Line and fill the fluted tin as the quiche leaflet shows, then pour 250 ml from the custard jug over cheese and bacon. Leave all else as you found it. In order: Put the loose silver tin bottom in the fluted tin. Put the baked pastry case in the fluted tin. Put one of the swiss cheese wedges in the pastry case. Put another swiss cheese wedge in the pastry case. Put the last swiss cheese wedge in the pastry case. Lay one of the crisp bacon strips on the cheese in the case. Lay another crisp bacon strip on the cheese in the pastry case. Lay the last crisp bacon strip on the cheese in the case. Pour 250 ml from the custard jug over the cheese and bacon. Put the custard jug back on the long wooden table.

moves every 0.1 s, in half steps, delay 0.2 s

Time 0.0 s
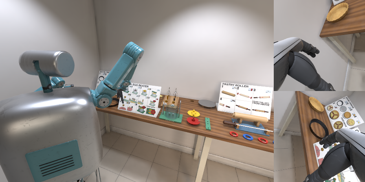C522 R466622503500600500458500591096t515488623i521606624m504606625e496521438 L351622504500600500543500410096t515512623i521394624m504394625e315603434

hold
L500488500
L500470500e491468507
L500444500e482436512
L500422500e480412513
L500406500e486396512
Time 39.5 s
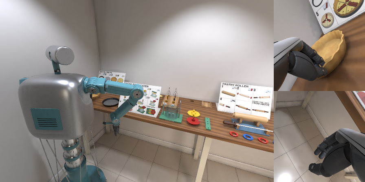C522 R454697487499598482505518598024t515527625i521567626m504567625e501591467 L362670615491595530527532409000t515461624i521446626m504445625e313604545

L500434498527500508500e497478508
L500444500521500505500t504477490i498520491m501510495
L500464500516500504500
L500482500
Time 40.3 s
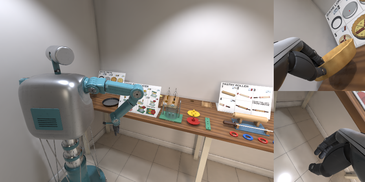C522 R454697487499598482505518598024t515527625i521567626m504567625e501591467 L361650616484581556523558422001t513459624i521445626m504442626e311599547

Lt506478490m500512493
L502500498502502500500
L512500490504506501500
L521500481504508503500
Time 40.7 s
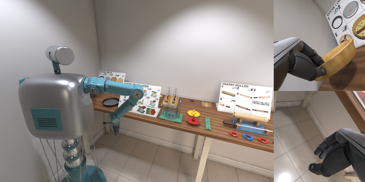C522 R454697487499598482505518598024t515527625i521567626m504567625e501591467 L361650616483581556524558422001t513459624i521445626m504442626e311599547

L535500471502512502500
L546502462502518500500
L557502454502522500500e514498500
L566502447504526501500e520496499
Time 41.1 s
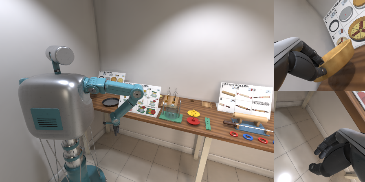C522 R454697487499598482505518598024t515527625i521567626m504567625e501591467 L366651613486581557519559422000t514459624i521445626m504442625e312599547

L571502444504526501500e523500497
L573504442502528500500e525504496
L573504442502528500500e520516491
L574502440502528498500e514536486
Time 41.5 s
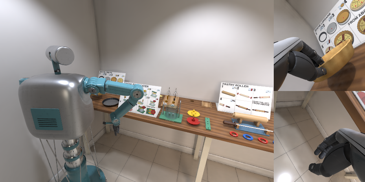C522 R454697487499598482505518598024t515527625i521567626m504567625e501591467 L380651602496580560505560420000t514459624i521445626m504442625e316599547

L572502440504528499500e509552479
L571502442504528501500e510558475
L569502445504528499500t506478491i499521490e512554473
L564504449502526498500e512548473
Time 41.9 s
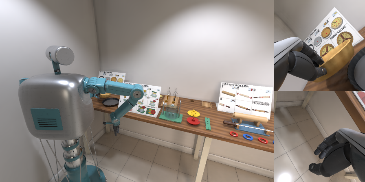C522 R454697487499598482505518598024t515527625i521567626m504567625e501591467 L394652591507580560490561421000t514459624i521445626m504442625e319606544

L555502458502522498500e512538475
L544500464504518499500e511530477
L532500474504512499500e509522483
L523500481502508498500e506516489
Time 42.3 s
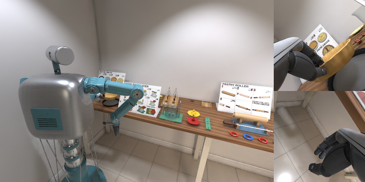C522 R454697487499598482505518598024t515527625i521567626m504567625e501591467 L409653580519579558475561425001t514460624i520445626m504443625e322616538

L512500490e503510494
L503498496500502498500
hold
hold
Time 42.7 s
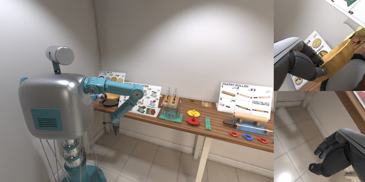C522 R454697487499598482505518598024t515527625i521567626m504567625e501591467 L416653575524578558469562428001t514460624i520445626m504443625e324619536

L498514500e496518489
L494530499e493534477
L492538497e492540471
L494538499e494538471
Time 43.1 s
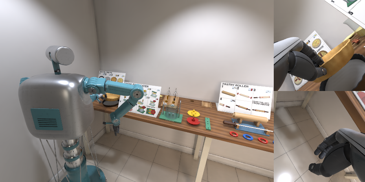C522 R454697487499598482505518598024t515527625i521567626m504567625e501591467 L416654575524578557469562428001t514460624i520445626m504443625e323621535

L496536499500500500500e496536471
L498530500498500502500e500528474
L500522500489500504500e502512486
L502516502481500507500
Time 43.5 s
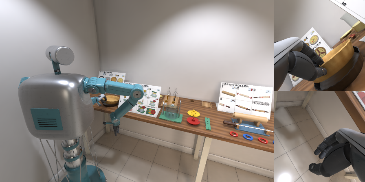C522 R454697487499598482505518598024t515527625i521567626m504567625e501591467 L414662575524579557469562428001t514460624i520445626m504443625e322629529

L502512502476500509500
L502512502476500511500
L502510502478500509500e510480516
L502508502483500508500e510480516
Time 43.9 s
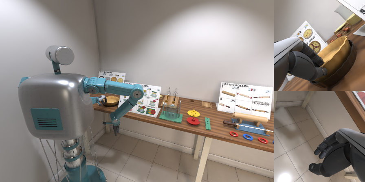C522 R454697487499598483505518598024t515527625i521567626m504567625e501591467 L414666575521585548467553422000t514460624i520446626m504444625e323630528

L500504500489500504500
Lt506476490i500518492m501508496
hold
L500500500
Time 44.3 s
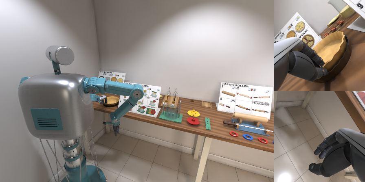C522 R454697487499598482505518598024t515527625i521567626m504567625e501591467 L415669574515592535464538415000t515461624i520447625m504445624e325626530

Lt505481493i503515494m500505498
Lt502493498i502505498m500502499
L500500500t500501500i500499500m500499500
Li499498500m500498500
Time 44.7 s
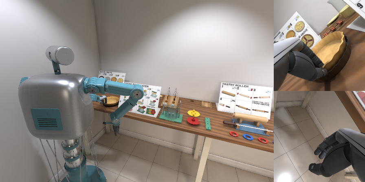C522 R454697487499598482505518598024t515527625i521567626m504567625e501591467 L415669574515593535464538415000t514461624i516447625m504446624e325626530

Lt500501500i499498500m500498500
Lt500501500i499498500m500497500
Lt501505499i499493499m500494500
Lt501512499i501488500m500488501
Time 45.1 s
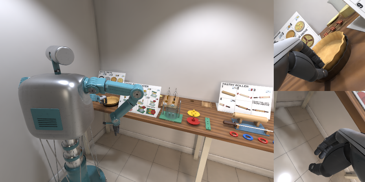C522 R454697487499598483505518598024t515527625i521567626m504567625e501591467 L415669574515593535464538415005t514464625i518445626m504444624e325626530

Lt501510499i503490500m500491501
Lt500506500
Li502498500
Li501499500
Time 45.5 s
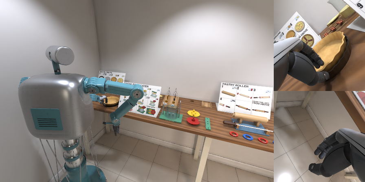C522 R454697487499598482505518598024t515527625i521567626m504567625e501591467 L415669574515593535464538415023t515473624i518435625m504434625e325626530

hold
Li501500500
L498498500
L497486495
L495468491
L496446489
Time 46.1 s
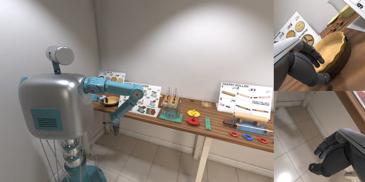C522 R454697487499598482505518598024t515527625i521567626m504567625e501591467 L414669574515593535464538415026t515474624i521433625m504433625e325626530

L497434492
L499442496e499476518
L500460498
L500480500
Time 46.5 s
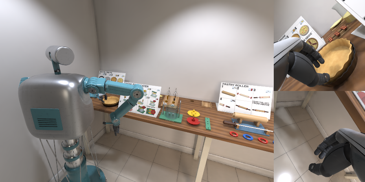C522 R454697487499598483505517598024t515527625i521567626m504567625e501591467 L414657572515592535464538415026t515474624i521433625m504433625e323624532

L500494500
hold
hold
L500478500t500503500i500497500m500497500e502480514
L500452500t500509500i500491500m500491500e502462527
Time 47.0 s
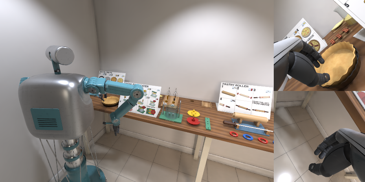C522 R454697487499598482505518598024t515527625i521567626m504567625e501591467 L413653572515593535464538415026t515474624i521433625m504433625e323622534

L502424500t501514500i500486500m500486500e505440535
L502404500t501517500i500483500m500483500e508416542
L500394498t500518500i500482500m500482500e506404541
L500400498t500519500i500482500m500482500e505402533
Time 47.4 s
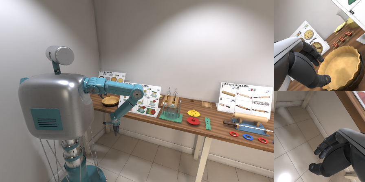C522 R454697487499598482505518598024t515527625i521567626m504567625e501591467 L413644572515592535464538415041t515481624i521425625m504425625e324615539

L500424500t500515500i500486500m500485500e505416523
L500450500m500491500e502438514
L500476500e501468506
Li500499500
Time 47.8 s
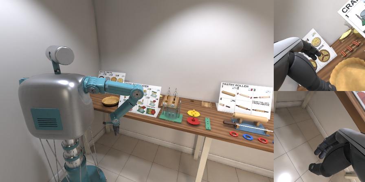C522 R454697487499598483505517598024t515527625i521567626m504567625e501591467 L414624572515592535464538415085t515503625i521403626m504403625e325595546

hold
hold
hold
hold
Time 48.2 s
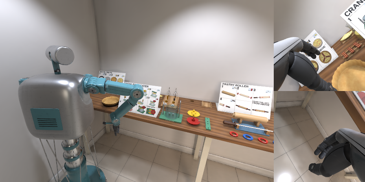C522 R454697487499598482505518598024t515527625i521567626m504567625e501591467 L414621572515593535464538415092t515507624i521400625m504400625e325591547

B502498495
B505496487
B508494477
B511492469
B515490460
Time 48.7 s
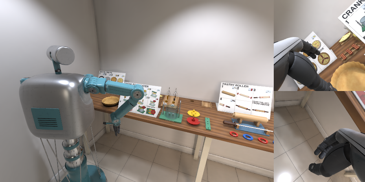C522 R456697486499598483508517598024t515527625i521567626m504567625e502591466 L418621572516593534462538416092t515507624i521400625m504400625e327591548

B518487452
B520485445
B522484439
B523482433
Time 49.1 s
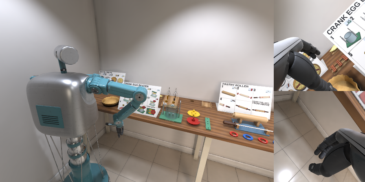C522 R464697481497598483521517596024t515527625i521567626m504567625e507591455 L438621571520593532451538422092t515507624i521400625m504400625e343591558

B525480429
B527479425
B527479422
B527479421
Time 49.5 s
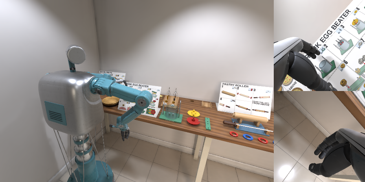C522 R476697469493598484540517590024t515527625i521567626m504567625e512591436 L469621563526593527435538434092t515507624i521400625m504400625e373591570

B528478421
B528478422
B527479423
B526480426
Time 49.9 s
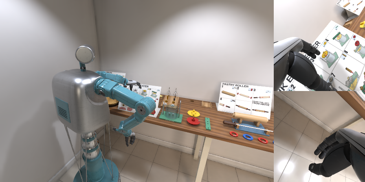C522 R486697453489598486561517577024t515527625i521567626m504567625e513591413 L502621546532593520421538451092t515507624i521400625m504400625e410591577

B525481430
B523483436
B521484441
B518486448
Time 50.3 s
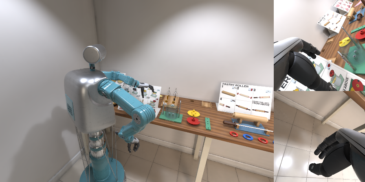C522 R492697437487598489577517562024t515527625i521567626m504567625e509591391 L528621524536593512412538470092t515507624i521400625m504400625e446591574

B516488455
B513491463
B510493472
B507495481
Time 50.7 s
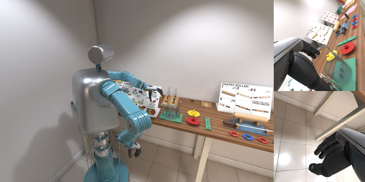C522 R493697426485598491585517550024t515527625i521567626m504567625e503591377 L542621507537593507409538483092t515507624i521400625m504400625e471591567

B504497490
hold
hold
hold
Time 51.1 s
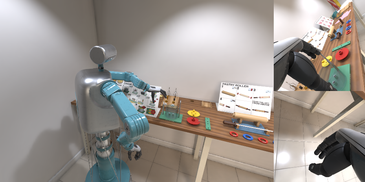C522 R494697421484598492588518545024t515527625i521567626m504567625e500591371 L547621499537593505408538489092t515507624i521400625m504400625e480591564

hold
hold
L496486516500498502500
L491470533499496504500e496468528
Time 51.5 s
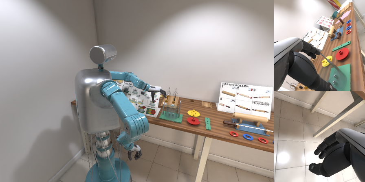C522 R493697422485598492588518545024t515527625i521567626m504567625e500591371 L547621499538593504408538489092t515507624i521400625m504400625e480591564

L486454556499492506500e491448547
L481446576499490508500e483450560
L477446590499490508500e474464569
L475452597499492508500e465474572
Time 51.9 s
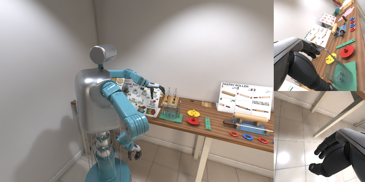C522 R493697422485598492588517545024t515527625i521567626m504567625e500591371 L544614508535594505408535485092t515507624i521400625m504400625e479585569

L475462599499492508500e459480573
L475468601499492508500
L474476605499492508500
L472482607499492508500
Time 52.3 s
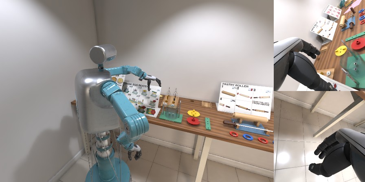C522 R493697422485598492588517545024t515527625i521567626m504567625e500591371 L539605526530595506407530479092t515507624i521400625m504400625e472579585

L472488605499492508500
L472490605499492506500
L472496605499494506500
L472500607499494506500
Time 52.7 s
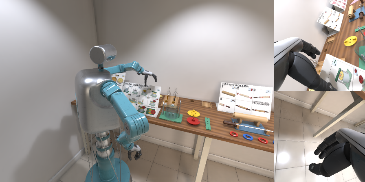C522 R493697422485598492588517545024t515527625i521567626m504567625e500591371 L532601552524597506407525473092t515507624i521400625m504400625e459578599

L472504607499492506500
L474506607499492506500
L474510607499494506500
L472516607499494506500
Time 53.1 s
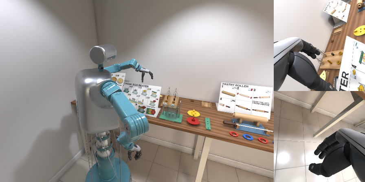C522 R493697422485598492588517545024t515527625i521567626m504567625e500591371 L526601574520598506407521468092t515507624i521400625m504400625e444580610

L472520605499494504500e428504524
L473524603497494504500e433502518
L473526603497492506500
L475530603499492506500
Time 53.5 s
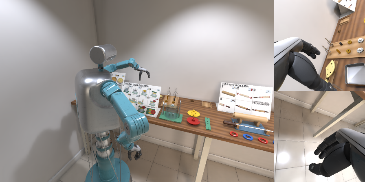C522 R493697422485598492588517545024t515527625i521567626m504567625e500591371 L520605597516599506408517464092t515507624i521400625m504400625e428582617

L475538601499494504500
L473542599497494504500
L474546597497492506500
L476552595499492506500
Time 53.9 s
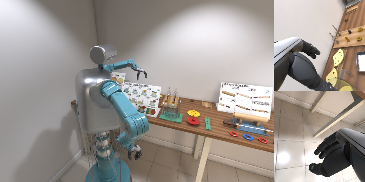C522 R493697422485598492588517545024t515527625i521567626m504567625e500591371 L514611616512599505409513460092t515507624i521400625m504400625e417583619

L476558592499492506500
L477564586497492504500
L480570582497494504500e496510499
L480576578499494506500
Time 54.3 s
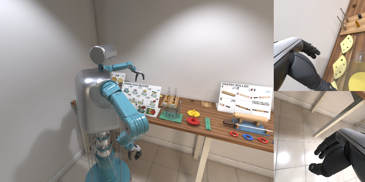C522 R493697422485598492588517545024t515527625i521567626m504567625e500591371 L509622636507600504411508455092t515507624i521400625m504400625e411586619

L482582570499492506500
L483590562497492506500
L486590556497492504500
L489586549499494504500
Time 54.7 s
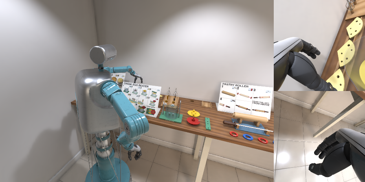C522 R493697422485598492588518545024t515527625i521567626m504567625e500591371 L504641654503600501414503450092t515507624i521400625m504400625e412589618

L491566535499496504500
L495542521500496502500
L499520510
hold
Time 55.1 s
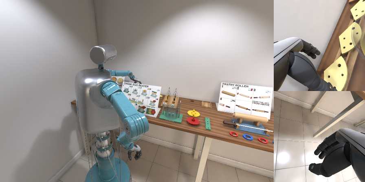C522 R493697422485598492588518545024t515527625i521567626m504567625e500591371 L501656664500600499415499447092t515507624i521400625m504400625e418596617

hold
hold
L498518500500498500500
L498538498500496500500
L499552496500496500500
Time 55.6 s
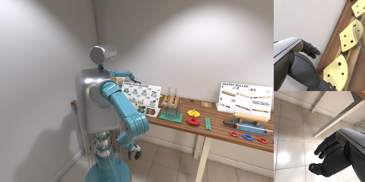C522 R493697422485598492588518545024t515527625i521567626m504567625e500591371 L501658664500600500416500446092t515507624i521400625m504400625e419597616

L499556496500496500500
L500548498
L500532500
L500516500
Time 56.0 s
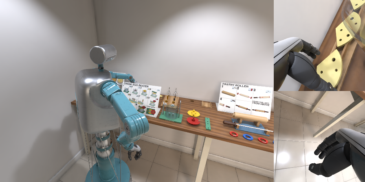C522 R493697422485598492588518545024t515527625i521567626m504567625e500591371 L501666664500600500417500444092t515507624i521400625m504400625e421601615

hold
hold
hold
Lt500495500i500505500m500506500
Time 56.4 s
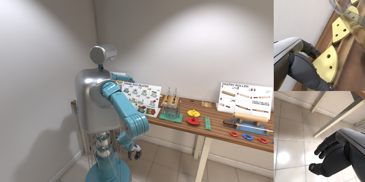C522 R493697422485598492588518545024t515527625i521567626m504567625e500591371 L501672663500600500418500443092t515507624i521400625m504400625e422603614

Lt500489500i500511500m500511500
Lt500489500i500511500m500512500
Lt500498500i500501500m500501500
Lt500493500i500504500m500502500
Lt500486500i500508500m500503499
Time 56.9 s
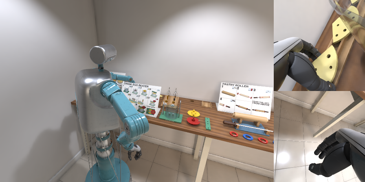C522 R493697422485598492588518545024t515527625i521567626m504567625e500591371 L501672664500600500418500443073t515498625i521409626m504409625e422603614

Lt500483500i500511500m500506500
Lt501484500i500510500m500507500
Lt501484499i499511500m500507500
hold
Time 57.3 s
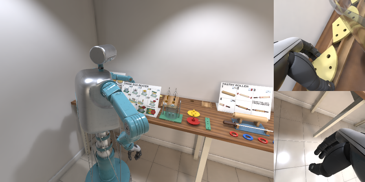C522 R493697422485598492588518545024t515527625i521567626m504567625e500591371 L501672664500600500418500443069t515495625i521411626m504410625e422603614

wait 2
Lt501486499i500510500
Lt501487500i500509500m500506500
L500494500t501488500i500508500m500505499
L500482500t500490500i500506500
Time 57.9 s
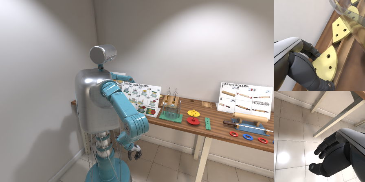C522 R493697422485598492588518545024t515527625i521567626m504567625e500591371 L501672664500600500418500443069t515494624i521411625m504410625e422603614

L500466500t500491500i500505500m500504499e491478509
L500454500m500503500
L500454500t500491500
L500466500t500492500
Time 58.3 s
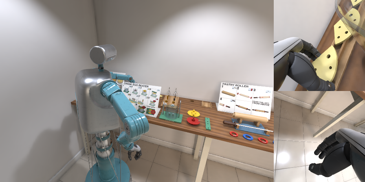C522 R493697422485598492588518545024t515527625i521567626m504567625e500591371 L501669664500600500418500443069t515495624i521411625m504411625e421601615

L500480500
L500492500
Li500505500
hold
